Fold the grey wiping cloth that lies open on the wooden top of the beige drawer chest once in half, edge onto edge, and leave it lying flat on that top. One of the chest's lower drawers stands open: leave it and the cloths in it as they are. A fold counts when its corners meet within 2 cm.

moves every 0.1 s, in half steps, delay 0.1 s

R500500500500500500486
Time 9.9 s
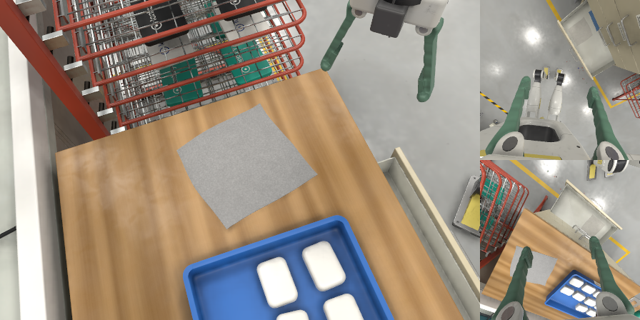C562 R539621344500600500589500454124e558524413 L651604308500600500411500546124e709522265

R488500495500494500500
R472500489500486500467
R454504483500476500500
R440506479500470500464
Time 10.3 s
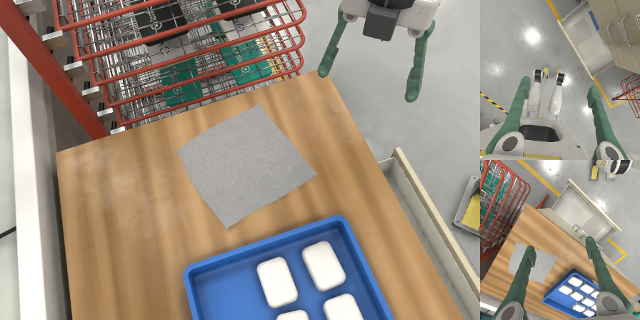C562 R534622342500600500593500463095e557523410 L651604308500600500411500546124e709522265

R431510475500466500500
R428512472500466500478
R424514471499466502500
R422516471499464502481
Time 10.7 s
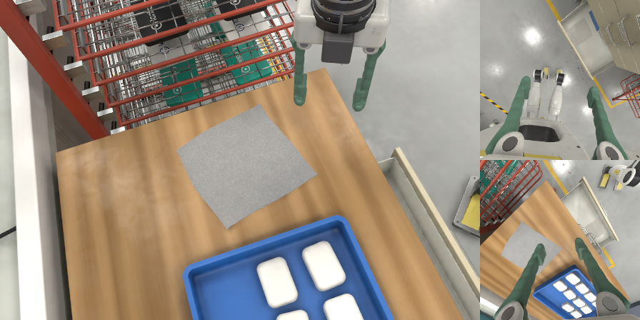C562 R520623337501600500599499484060e555523401 L651604308500600500411500546124e709522265

R420520472499464502500
R417522470499464502488
R415524469499464502500
R415524467501466502494
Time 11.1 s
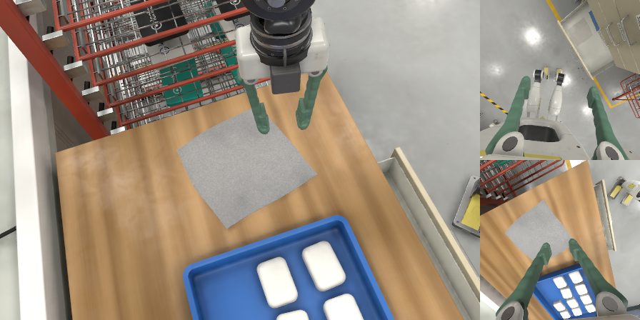C562 R501628330501600500599499514040e552526382 L651604308500600500411500546124e709522265

R412528466501466502500
R410534466499466502497
R413538468499468502500
R417538470499470502500
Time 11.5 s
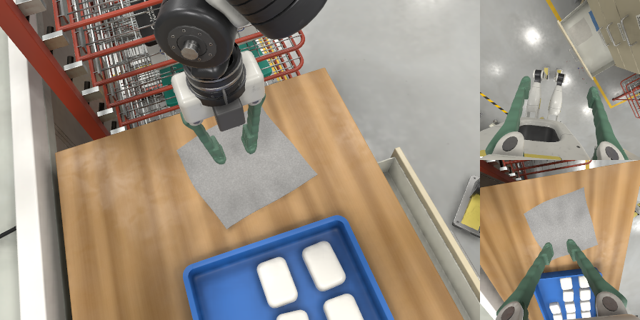C562 R485634324501600501594499535031e549534367 L651604308500600500411500546124e709522265

R427536474498474501500
R440530479498482501500
R461520488499488502500
R484508496
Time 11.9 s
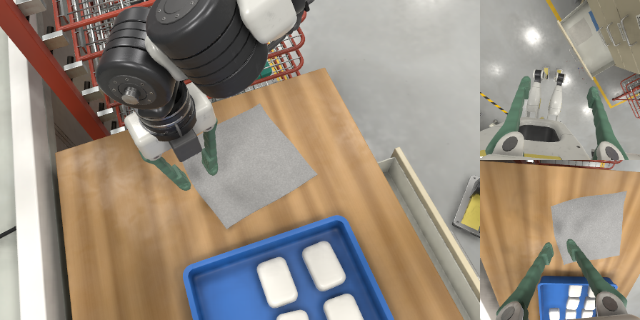C562 R471641318501600501586499551031e546551352 L651604308500600500411500546124e709522265

hold
hold
R499504498
R499522496
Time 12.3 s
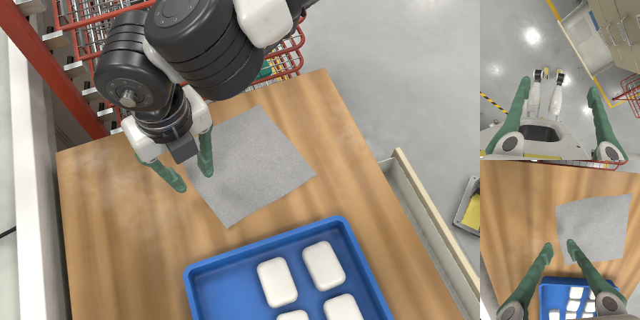C562 R470641318500600500585500552031e546553351 L651604308500600500411500546124e709522265

R499538496
R499542498
R499538498
R500532500
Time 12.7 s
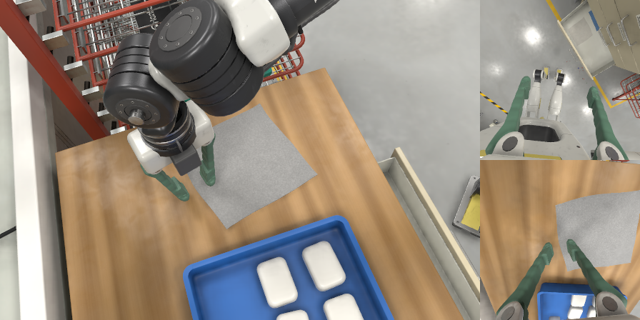C562 R470649317500600500585500552031e545557351 L651604308500600500411500546124e709522265

R500526500
R500516500
hold
hold
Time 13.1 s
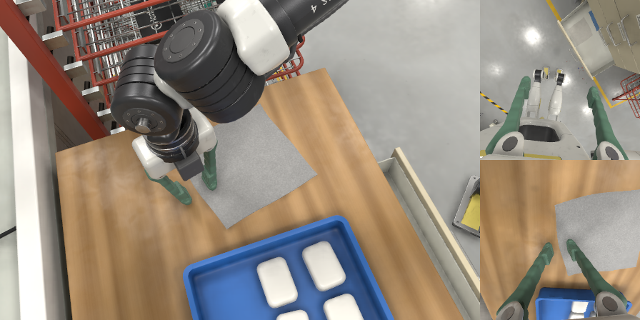C562 R470652317500600500585500552030e544559351 L651604308500600500411500546124e709522265

R503514503500500500491
R505514505500500500482
R508514506
R508514506500500500472
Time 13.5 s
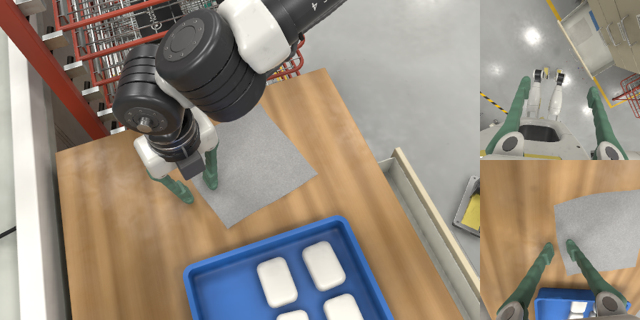C562 R471652318500600500585500552018e544558352 L651604308500600500411500546124e709522265

R506512507
R505510505
R508508506
R508508506
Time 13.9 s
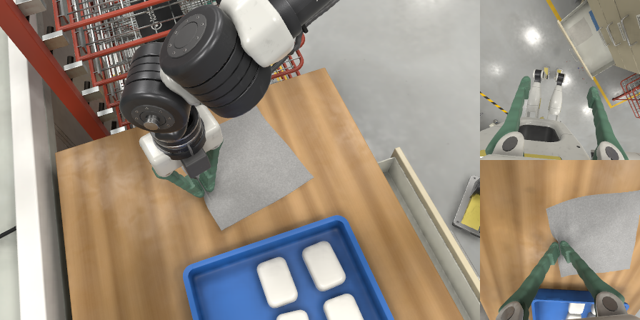C562 R472652319500600500585500552002e544556353 L651604308500600500411500546124e709522265

hold
hold
hold
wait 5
R503486505
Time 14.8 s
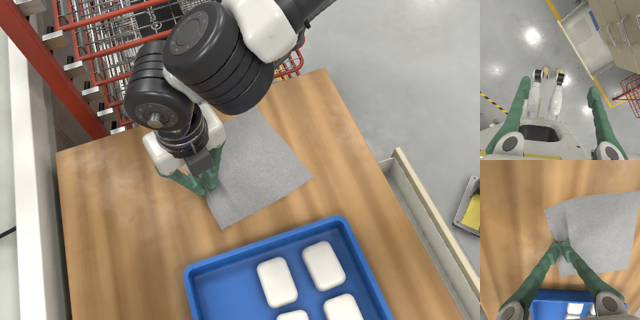C562 R473652319500600500585500552002e544555354 L651604308500600500411500546124e709522265

R508462506
R517444510
R529440517499500502500
R544450525497500505500
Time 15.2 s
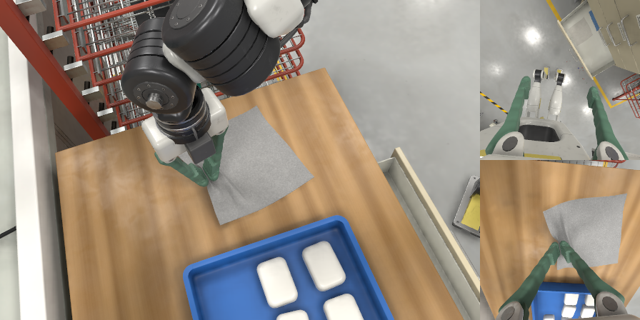C562 R475644321499600500585501552002e545549357 L651604308500600500411500546124e709522265

R555466535496500507500
R560484538494500510500
R560494538493500512500e514450608
R562508537492500515500e513468608
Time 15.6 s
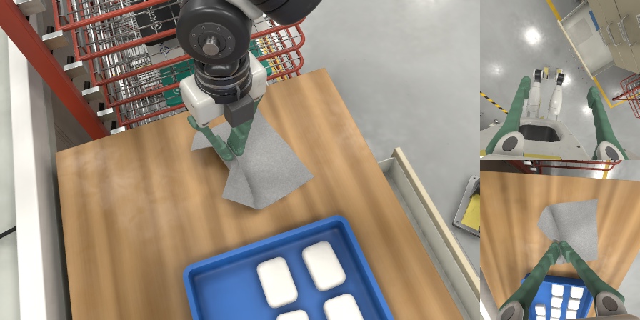C562 R487638328492600495585509552002e548533375 L651604308500600500411500546124e709522265

R561520533488498518500e511486609
R554530531487498522500e507504610
R545532527484500527500e505514604
R534528520481500530500
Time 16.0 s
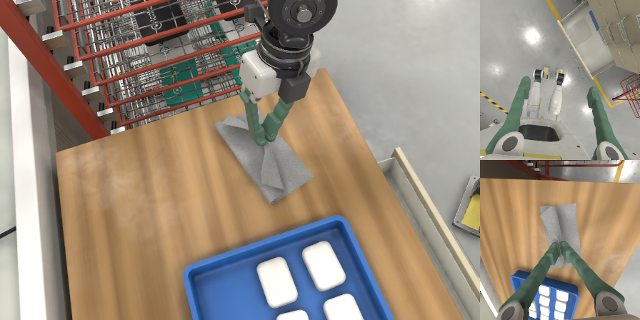C562 R499642335477596486582527551002e550529399 L651604308500600500411500546124e709522265

R524522512481500530500
R512514505481500530500
R505508503482500532500
R502506501482500532500
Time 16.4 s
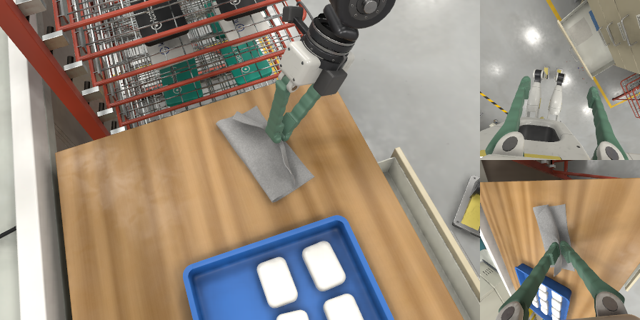C562 R503646337457586473573551545001e551535416 L651604308500600500411500546124e709522265

R502504501482500532500
R502504499480500532500
R502504499480500532500
R501504502483500529500
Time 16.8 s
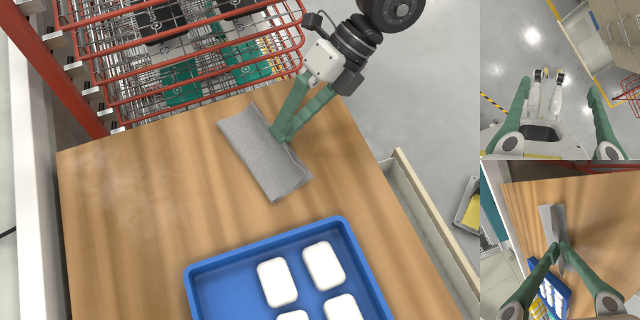C562 R504647337438569462559572536001e551542425 L651604308500600500411500546124e709522265

R501502502486500525500
R501500502492500515500
hold
hold
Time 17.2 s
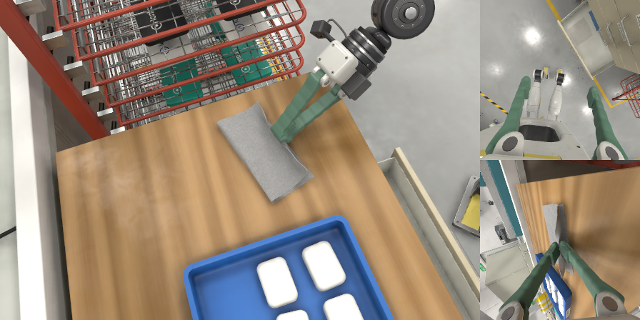C562 R504648338429556457548583530001e550549430 L651604308500600500411500546124e709522265

hold
R500500500498500501500
hold
R500500500500500500500
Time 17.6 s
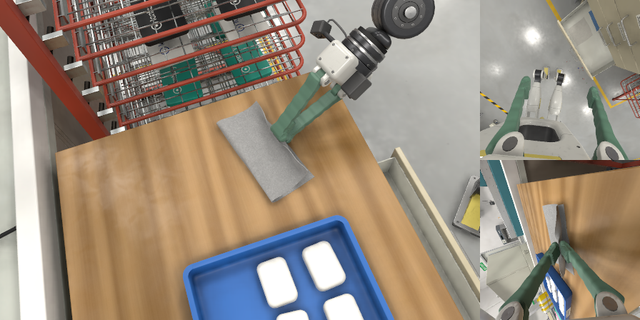C562 R504648338429556456547583529001e550549430 L651604308500600500411500546124e709522265

R499500498
R499500498501500498515
R502498499503500495500
R502496501505500495516
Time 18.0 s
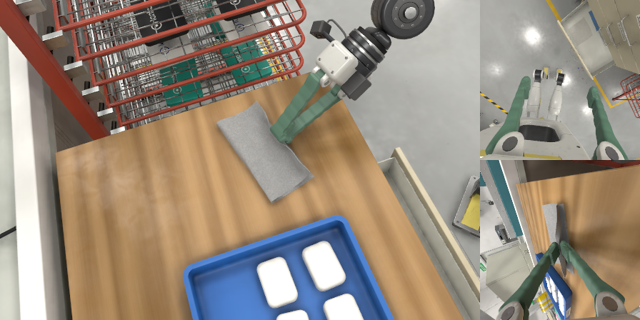C562 R504648338430557457549582530014e550548430 L651604308500600500411500546124e709522265

R503494503505500495500
R510494508503500495503
R525494516
R539488523503500495514
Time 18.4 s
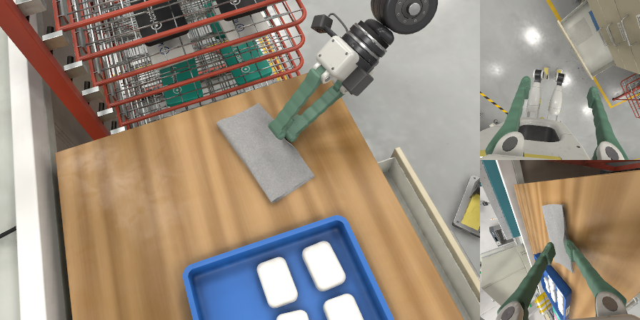C562 R506647339432560458551580532022e551546429 L651604308500600500411500546124e709522265

R547472529506500490500
R544458525510500483540
R532448520514500475540e563388466
R520444511517500473540e566400470
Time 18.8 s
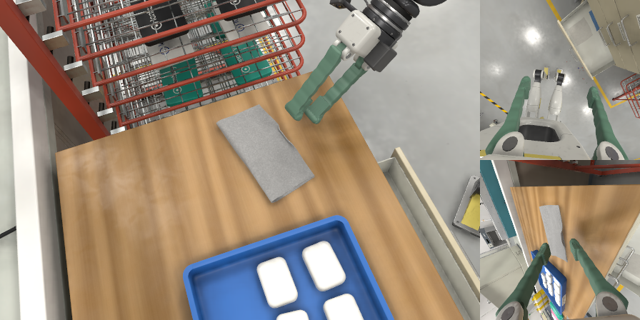C562 R515638345440570462560571537057e561526426 L651604308500600500411500546124e709522265

R510442506517500473540e555434489
R503448505515500477540e535468505
R501458504511500480539e518490512
R501474502508500485500e505502509
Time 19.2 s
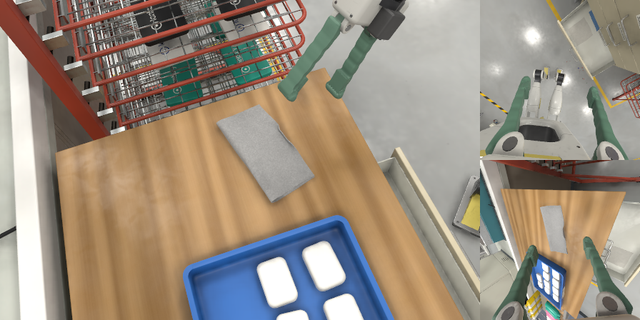C562 R517628346451582470570557543107e569518426 L651604308500600500411500546124e709522265

R500488500e499504504
hold
hold
R500500500
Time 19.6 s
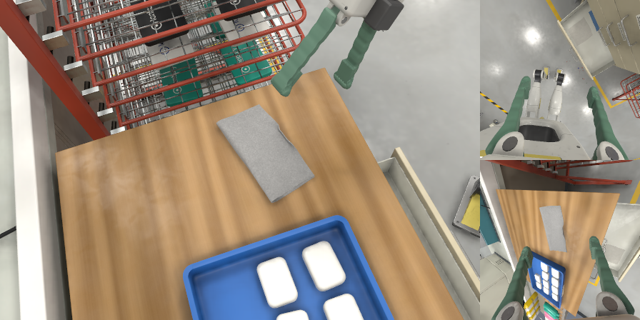C562 R517626346455585472572553545124e570518427 L651604308500600500411500546124e709522265

hold
hold
hold
hold
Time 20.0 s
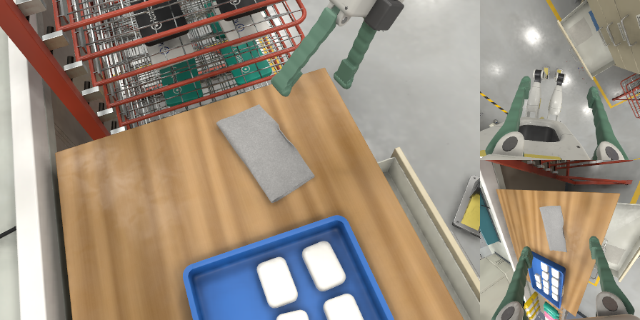C562 R517626346455585472572553545124e570518427 L651604308500600500411500546124e709522265

hold
hold
hold
hold
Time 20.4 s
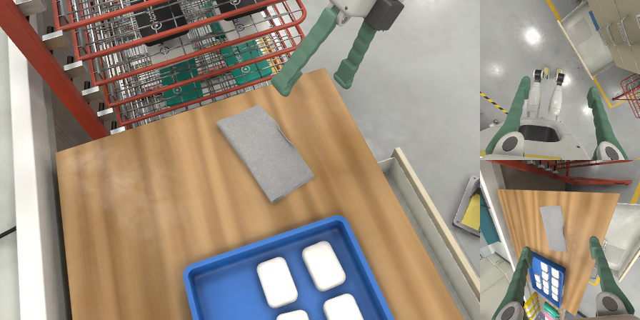C562 R517626346455585472572553545124e570518427 L651604308500600500411500546124e709522265

done
